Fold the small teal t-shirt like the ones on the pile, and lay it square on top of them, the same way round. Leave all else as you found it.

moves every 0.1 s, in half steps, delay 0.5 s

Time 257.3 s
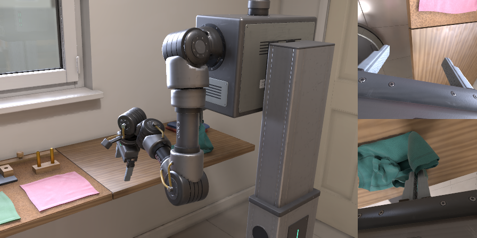C518 R527644678508599511579487559005e572545682 L452649566479593531462463585107e508627495

R526514519496500504500
R526516517496500504500
R526516517496500504500
R524516518496500504500
R524518518496500502500
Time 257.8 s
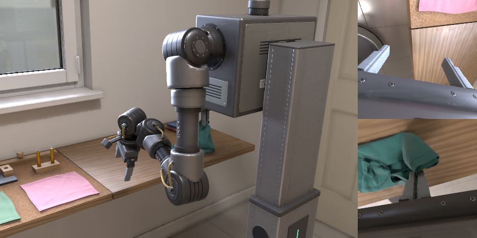C518 R534646683505600508580491560005e582545685 L452649566479593531462463585107e508627495

R526520519496500502500
R524522518496500504500
R522524516494500505500
R520524516494500505500
R518524516496500504500
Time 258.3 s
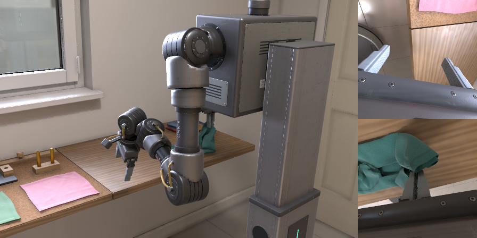C518 R540650688501600505580496560005e591547686 L452649566479593531462463585107e508627495

R518526514496500504500e514506500
R517528512496500502500e508508499
R515526512496500504500e512514499
R515522508
R511516505498500502500
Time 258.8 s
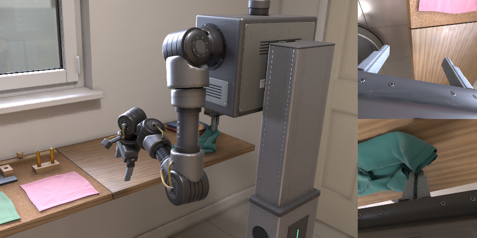C518 R546656692498600500580501560005e597551687 L452649566479593531462463585107e508627495

hold
R500500500
hold
hold
hold
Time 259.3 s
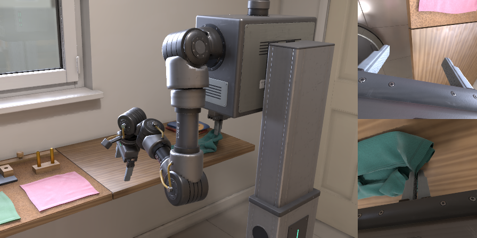C518 R550662695495600498580505560005e600553686 L452649566479593531462463585107e508628494

R502506502498500502490
R504512504496500504500
R509516505495500507500
R507518507495500509500
R507518507493500509500
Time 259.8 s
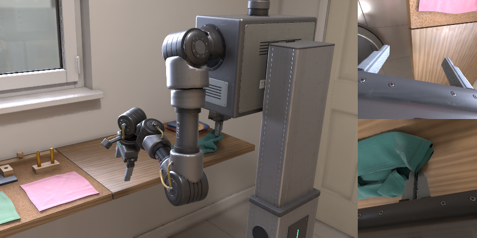C518 R551663695495600497580506560005e600554686 L452649566479593531462463585107e508628495

R507518505493500509500
R507516505493500509500
R507516505495500509500
R507514505495500507500
R505512506494500505515
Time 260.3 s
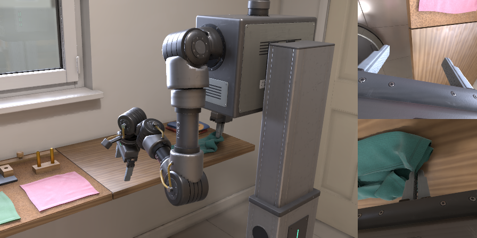C518 R552666697490599494579512560004e603556686 L452649566479593531462463585107e508628495

R505506506498500502505
R504502504502500500511
R506498503504500498500
R506498503504500496513
R504498504502500496500
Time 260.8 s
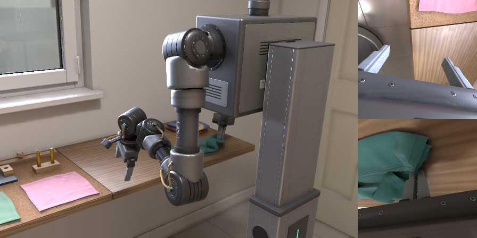C518 R554670698484598488578520559004e605559685 L452649566479593531462463585107e508628495

R504498504502500496508
R507498505504500496500
R507496505504500496500
R502488504504500496500
R498478502504500496503
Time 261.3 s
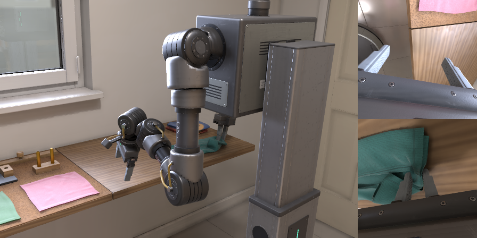C518 R555670699485598490578518559022e606560685 L452649566479593531462463585107e508628495

R498470500504500496500
R498468498503500494500
R498466498503500494500
R496466500505500493504
R496468500505500493500e490472505
